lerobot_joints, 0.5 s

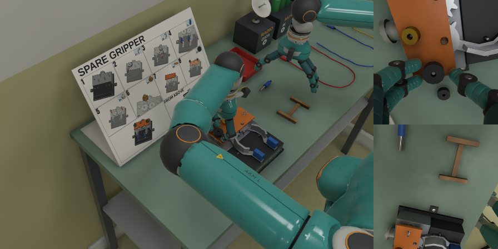R joints 75 70 -50 104 89 -97 -148, 471 -273 138, 0 0 -100, -95 -31 0, 126, tips 0 -90 136, 12 89 137, -12 89 138. L joints 101 29 -81 79 -88 82 -124, 497 -15 82, 0 0 -100, -97 26 0, 33, tips 0 25 146, 12 -25 147, -12 -24 147. Torso joints 462. Base. Camera 79 566 915, 45 -48 -75, -71 -71 3
{"right_j1.pos": 75.3, "right_j2.pos": 70.0, "right_j3.pos": -50.5, "right_j4.pos": 104.2, "right_j5.pos": 89.0, "right_j6.pos": -97.0, "right_j7.pos": -147.8, "right_grip.pos": 100, "right_thumb_x.pos": 0.0, "right_thumb_y.pos": -89.9, "right_thumb_z.pos": 136.2, "right_index_x.pos": 11.5, "right_index_y.pos": 88.8, "right_index_z.pos": 137.4, "right_middle_x.pos": -11.5, "right_middle_y.pos": 89.0, "right_middle_z.pos": 137.5, "left_j1.pos": 100.9, "left_j2.pos": 29.3, "left_j3.pos": -80.9, "left_j4.pos": 79.1, "left_j5.pos": -88.0, "left_j6.pos": 82.5, "left_j7.pos": -124.3, "left_grip.pos": 26, "left_thumb_x.pos": 0.0, "left_thumb_y.pos": 25.1, "left_thumb_z.pos": 145.9, "left_index_x.pos": 11.5, "left_index_y.pos": -25.3, "left_index_z.pos": 146.5, "left_middle_x.pos": -11.5, "left_middle_y.pos": -24.1, "left_middle_z.pos": 147.0, "t1.pos": 462.4, "forward.pos": 0.0, "left.pos": 0.0, "turn_left.pos": 0.0}

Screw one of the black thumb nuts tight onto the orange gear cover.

{"right_j1.pos": 75.3, "right_j2.pos": 70.0, "right_j3.pos": -50.5, "right_j4.pos": 104.2, "right_j5.pos": 89.0, "right_j6.pos": -97.0, "right_j7.pos": -147.8, "right_grip.pos": 100, "right_thumb_x.pos": 0.0, "right_thumb_y.pos": -89.8, "right_thumb_z.pos": 136.2, "right_index_x.pos": 11.5, "right_index_y.pos": 88.7, "right_index_z.pos": 137.5, "right_middle_x.pos": -11.5, "right_middle_y.pos": 89.0, "right_middle_z.pos": 137.6, "left_j1.pos": 101.2, "left_j2.pos": 29.0, "left_j3.pos": -81.1, "left_j4.pos": 78.5, "left_j5.pos": -87.6, "left_j6.pos": 82.3, "left_j7.pos": -59.2, "left_grip.pos": 27, "left_thumb_x.pos": 0.0, "left_thumb_y.pos": 26.5, "left_thumb_z.pos": 145.8, "left_index_x.pos": 11.5, "left_index_y.pos": -25.1, "left_index_z.pos": 146.5, "left_middle_x.pos": -11.5, "left_middle_y.pos": -25.1, "left_middle_z.pos": 147.0, "t1.pos": 462.4, "forward.pos": 0.1, "left.pos": 0.0, "turn_left.pos": 0.0}
